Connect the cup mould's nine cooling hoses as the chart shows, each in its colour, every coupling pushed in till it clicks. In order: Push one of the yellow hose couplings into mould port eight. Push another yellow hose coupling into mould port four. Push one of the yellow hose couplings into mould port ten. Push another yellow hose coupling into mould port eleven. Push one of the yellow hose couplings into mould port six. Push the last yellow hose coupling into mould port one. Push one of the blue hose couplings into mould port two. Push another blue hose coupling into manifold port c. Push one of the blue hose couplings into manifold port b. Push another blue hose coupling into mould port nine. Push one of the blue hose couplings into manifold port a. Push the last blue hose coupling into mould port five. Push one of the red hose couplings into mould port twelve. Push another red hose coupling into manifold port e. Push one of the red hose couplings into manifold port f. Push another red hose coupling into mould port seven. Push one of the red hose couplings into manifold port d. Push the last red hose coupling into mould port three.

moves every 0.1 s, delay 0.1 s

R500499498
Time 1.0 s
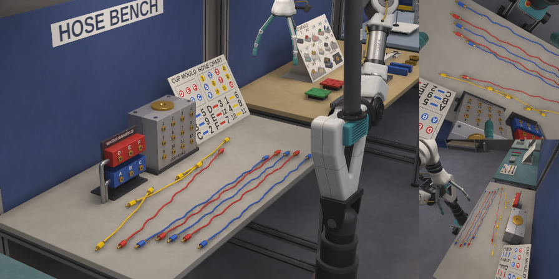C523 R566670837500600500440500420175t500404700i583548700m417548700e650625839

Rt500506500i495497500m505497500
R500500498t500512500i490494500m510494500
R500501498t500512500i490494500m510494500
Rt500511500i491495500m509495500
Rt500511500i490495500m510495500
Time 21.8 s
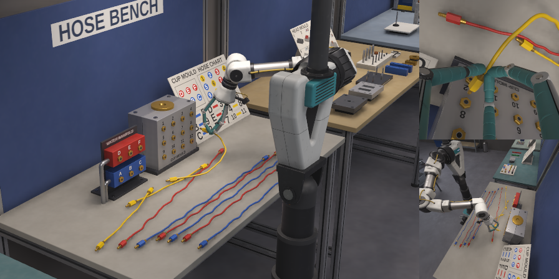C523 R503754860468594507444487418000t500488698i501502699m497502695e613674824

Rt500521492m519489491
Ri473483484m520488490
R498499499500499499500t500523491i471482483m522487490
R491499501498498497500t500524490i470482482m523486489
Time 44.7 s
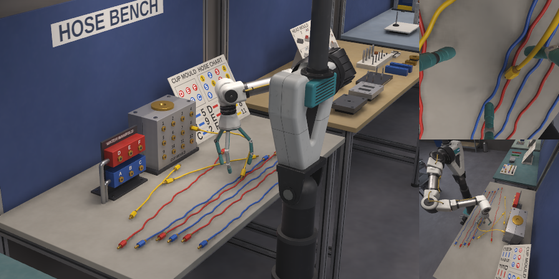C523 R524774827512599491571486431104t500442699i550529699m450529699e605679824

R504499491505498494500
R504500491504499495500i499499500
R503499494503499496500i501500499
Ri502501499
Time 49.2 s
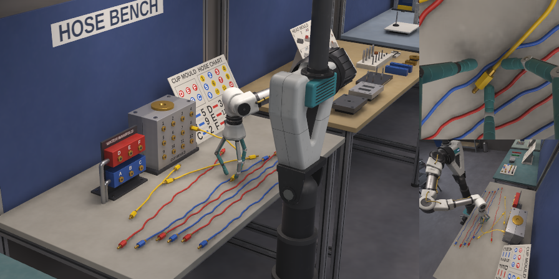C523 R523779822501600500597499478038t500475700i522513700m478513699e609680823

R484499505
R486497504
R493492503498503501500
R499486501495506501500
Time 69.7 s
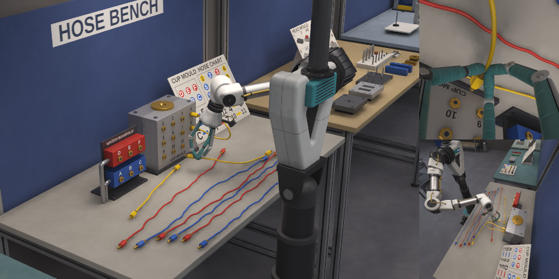C523 R489768833468595504450487414000t500487699i505500700m498501699e601686822

Re493500501
hold
R499499499501501500500
hold
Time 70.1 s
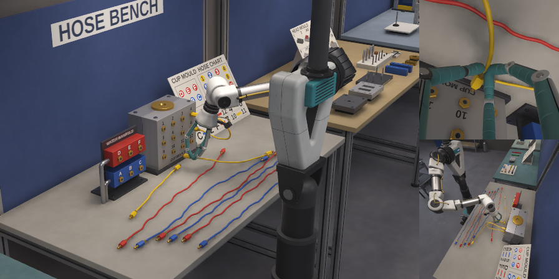C523 R486769835468595507445487417001t500486699i505500700m498501699e599686822

hold
hold
R494497500501502502500
R488497502502504504500
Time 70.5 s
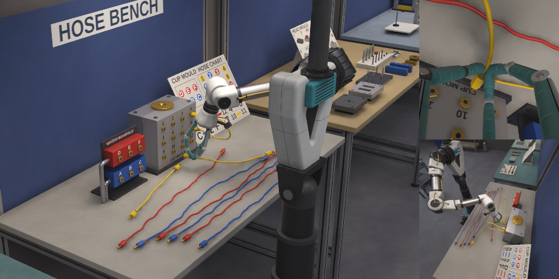C523 R486769835468594507444488418001t500486699i505500700m498501699e599686822

R484497504503504504500
R484498506502503503500
R486498506
R487498507
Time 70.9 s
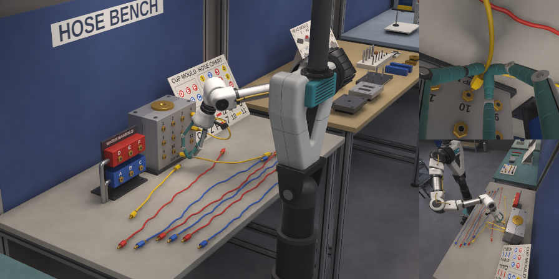C523 R481768837465593510442487419001t500486699i505500700m498501699e597687822

R488498506
R488498506
R488497507
R487496508t500522492m526485486
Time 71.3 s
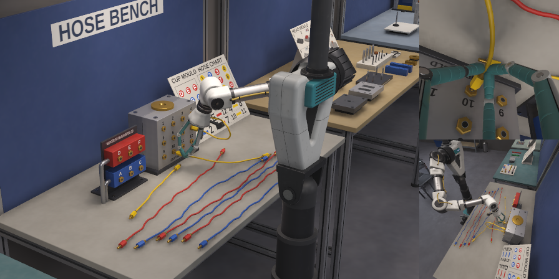C523 R478768839465593510442487420001t500486699i505500700m498501699e594688821

R484495509t500517494i476489488m520489490
R484496508t500511497i483492493m513493495
R484494509t500507498i487495495m508495497
R485494508
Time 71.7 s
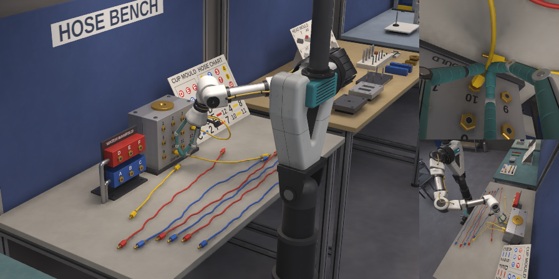C523 R475768841466593510442487420004t500487699i509499701m502502698e590688821

R488496506501500501500
hold
R491496503
R495497501
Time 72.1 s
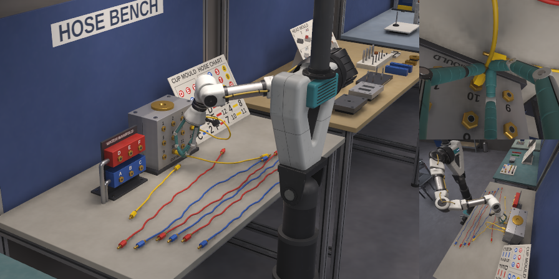C523 R475768842467594510441488420005t500487698i511500702m502502698e588688821

R498498499
R500498497
R501499497
hold
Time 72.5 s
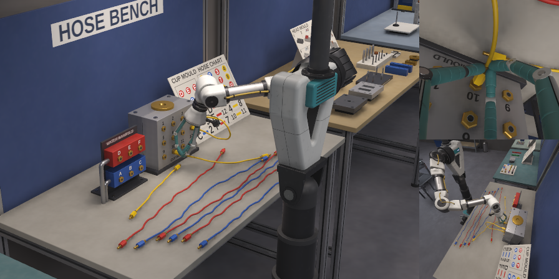C523 R475768841466593511441488420004t500487698i510500702m502502698e590688821

hold
hold
R500498499500500500500
hold
hold
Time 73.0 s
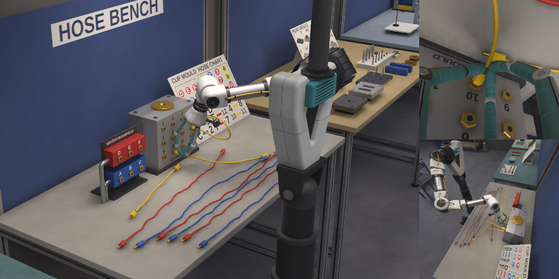C523 R475768841465593511441487420004t500487698i510500702m501502699e590688821

R500499499
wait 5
Rt500505499i485497495m503496498
Rt500501500i494502497m495501500
Rt500497501i503507498m487505501
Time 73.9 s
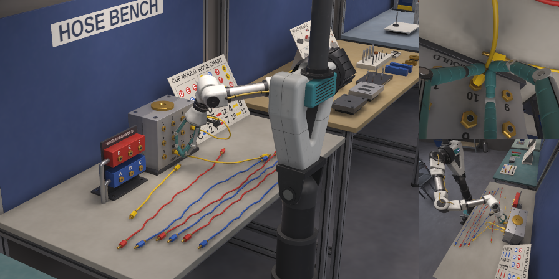C523 R475768841465593511441487420004t500487699i509501702m500502699e590688821

Rt500495501i506507498m485506501
Rm485506502
Rt500497500m493503501
Rt500499500m499501500
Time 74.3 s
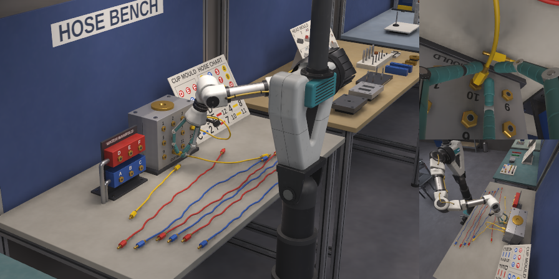C523 R475768842465593511441487420022t500482700i514508699m484509700e590688821

R501498498t500501500
R501498498t500501500
R501499497
R503500497500499500500
R507501496499498499500
R510501495499497498500
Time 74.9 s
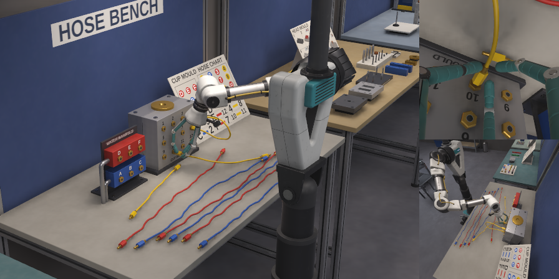C523 R475768841465593510442487420022t500483700i515508699m484509700e591688821

R513501494498496497500
R511501495498497497500
R508500496
hold
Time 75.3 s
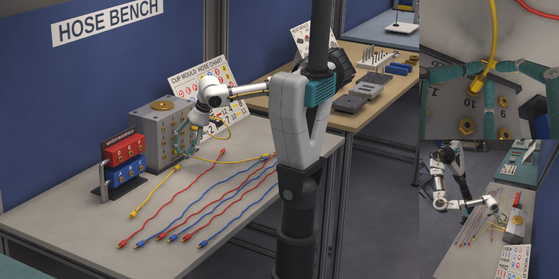C523 R479769840467594508444487418022t500483700i515508699m484509700e593687822

hold
hold
Rt500501500
R497499500501500499500t500505500i496498500m505497500
R494499501
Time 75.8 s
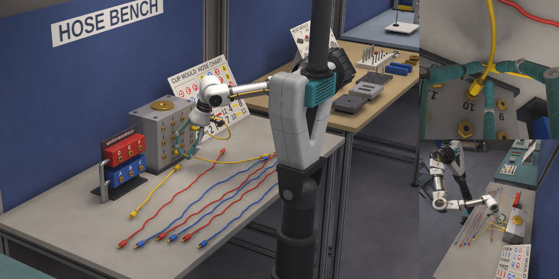C523 R479769840468595507444487418019t500485700i514508699m486508700e593687822

R493500502t500505500i496498500m505497500
R494499502t500505500i496498500m505497500
Rt500505500i496498500m504497500
Rt500506500i496497500m504497500
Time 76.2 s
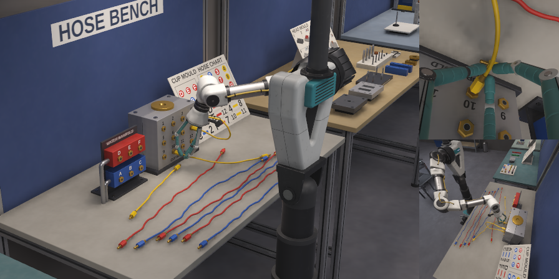C523 R478769840469595507444488418008t500489700i509506700m492506700e590688822

Rt500507500i495497500m505496500
Rt500502499m505495499
Ri494496499m506494499
Ri493495498m507493498
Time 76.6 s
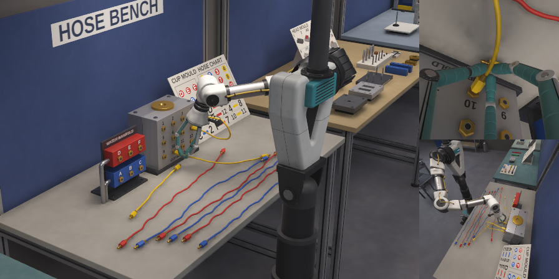C523 R478769840469595507444488418006t500489701i508505701m494506701e590688822

Ri493496499
Rt500504499i495498498m504495498
Rt500521491i476486487m523484487
Rt500537482i457475472m542473472
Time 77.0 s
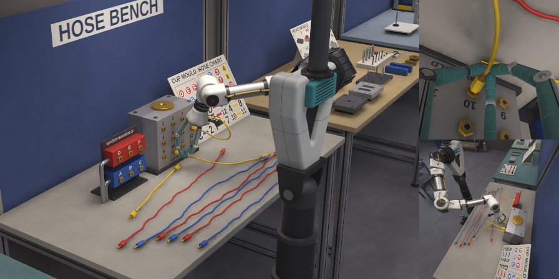C523 R478769840469595507444488418002t500489700i506503700m498505700e590688821

Rt500547474i446469458m552467458
Ri446469459m549468460
hold
hold
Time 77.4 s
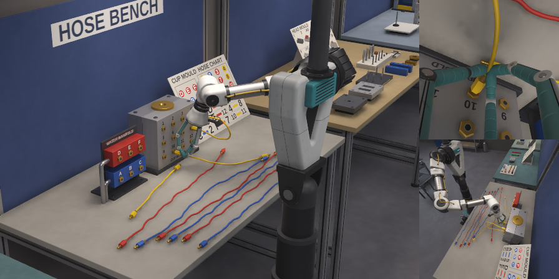C523 R478769841469595507444488418000t500491699i506503700m500503699e590688822

R497496499
R496495499
R493494501
R490494503
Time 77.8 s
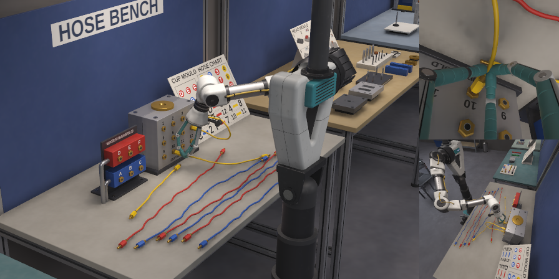C523 R478769840469595507444488418000t500491699i506503700m500503699e590688822

R487494506
R484494508
R483494509
R484494509
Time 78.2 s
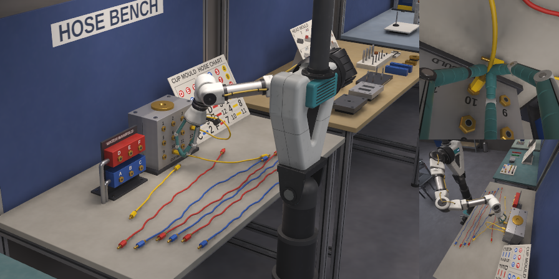C523 R476769841470595507444488418000t500491699i506503700m501503698e587688821

hold
hold
R489494505
R492495503m547469462
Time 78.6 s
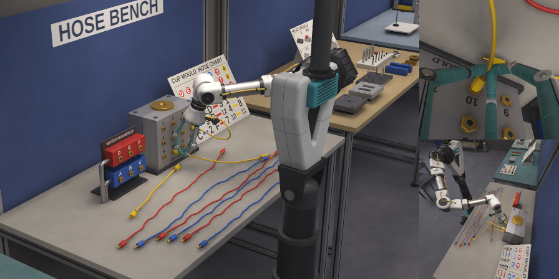C523 R476769842471596506444489418000t500491699i506503700m502503697e586688821

R496496501
R498497499
R498497499
hold
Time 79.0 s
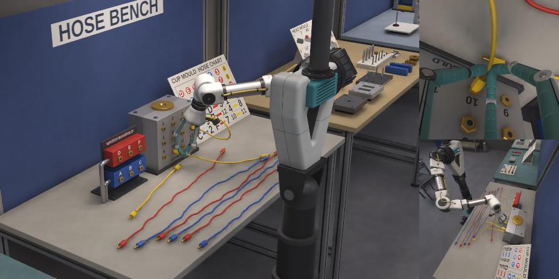C523 R476769841470595507444489418000t500491699i506503700m501503698e587688821

hold
hold
R502486496t500544476i446470460m547470463
R510475491t500529485i462479475m531479478
R525465484500505500500t500499497i496499494m497499496
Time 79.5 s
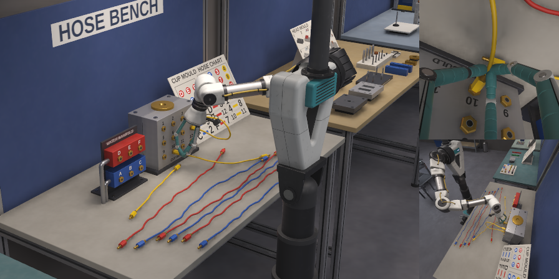C523 R477768841470595507444489418000t500491699i506503700m501503698e588688821

R540461478498512499500t500477500i522514499m471514501
R553465476497518497500t500475500i527518501m466518503
R557477477496523496500t500478502i523515503m475515504
R553489481495525496500t500494501i508505501m492505501
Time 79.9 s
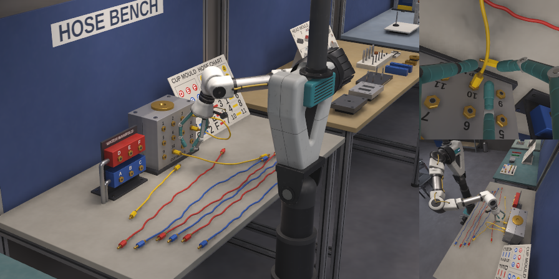C523 R488758836471595510435488425054t500465699i528516699m472516699e602682823

R551494482495526496500
R552495482496527496500t500501500
R553495481497527496500e536483498
R552495482497527496500
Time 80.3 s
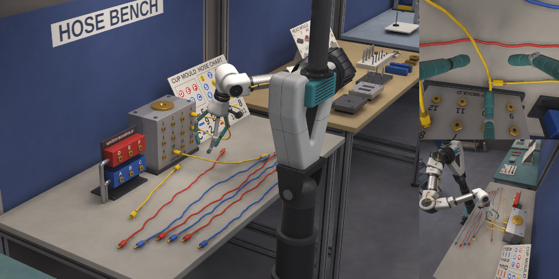C523 R504756831478597512417488446060t500464700i531518700m468518700e613679823

R551496482498527497500
R551496482498527497500
R551496482498527497500
R550496485499527497500
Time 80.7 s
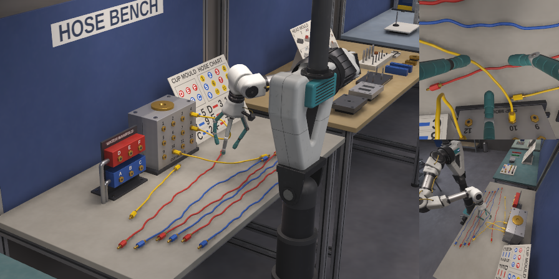C523 R520755826485598515405489472060t500464700i531518700m468518700e623674821

R548496490499527498500
R545496499500527498500
R542496508500527498500
R538497518501527498500
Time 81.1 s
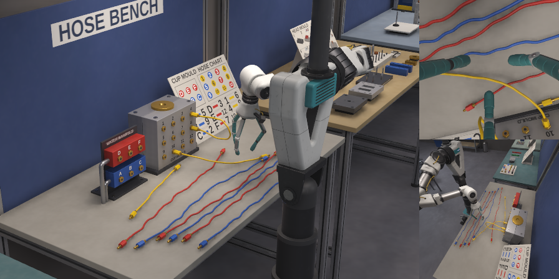C523 R533754824490598518400491497060t500464700i531518700m468518700e630669820

R534498528501527498500
R529501535502527499500
R525504539502527499500
R520508541503527499500
